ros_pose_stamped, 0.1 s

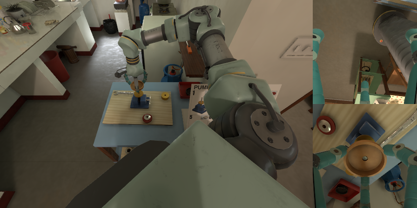R 530 -300 181, 0 0 -100, 84 -54 0, 68, tips 0 -42 145, 38 21 145, -36 21 145. L 420 231 428, 0 0 -100, 0 -100 0, 142, tips 0 82 147, 71 -41 147, -71 -41 147. Base. Head -41 53. Camera 83 -49 665, 45 -40 -80, -66 -75 0
right_pose: {position: {x: 0.5296, y: -0.3004, z: 0.1813}, orientation: {x: 0.877, y: 0.480, z: -0.001, w: 0.001}}
right_gripper: {position: 0.0685}
right_thumb: {thumb_x: 0.0000, thumb_y: -0.0419, thumb_z: 0.1453}
right_index: {index_x: 0.0375, index_y: 0.0208, index_z: 0.1453}
right_middle: {middle_x: -0.0360, middle_y: 0.0214, middle_z: 0.1452}
left_pose: {position: {x: 0.4205, y: 0.2307, z: 0.4284}, orientation: {x: -1.000, y: -0.001, z: 0.001, w: 0.000}}
left_gripper: {position: 0.1421}
left_thumb: {thumb_x: 0.0000, thumb_y: 0.0820, thumb_z: 0.1466}
left_index: {index_x: 0.0711, index_y: -0.0410, index_z: 0.1465}
left_middle: {middle_x: -0.0711, middle_y: -0.0410, middle_z: 0.1465}
base: {forward: 0.0000, left: 0.0000, turn_left: 0.000}
head: {pan: -0.720, tilt: 0.918}

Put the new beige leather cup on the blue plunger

right_pose: {position: {x: 0.5301, y: -0.3000, z: 0.1754}, orientation: {x: 0.877, y: 0.480, z: 0.000, w: 0.001}}
right_gripper: {position: 0.0539}
right_thumb: {thumb_x: 0.0000, thumb_y: -0.0253, thumb_z: 0.1416}
right_index: {index_x: 0.0158, index_y: 0.0080, index_z: 0.1392}
right_middle: {middle_x: -0.0145, middle_y: 0.0095, middle_z: 0.1390}
left_pose: {position: {x: 0.4205, y: 0.2308, z: 0.4283}, orientation: {x: -1.000, y: -0.001, z: 0.002, w: 0.000}}
base: {forward: 0.0000, left: -0.0003, turn_left: 0.000}
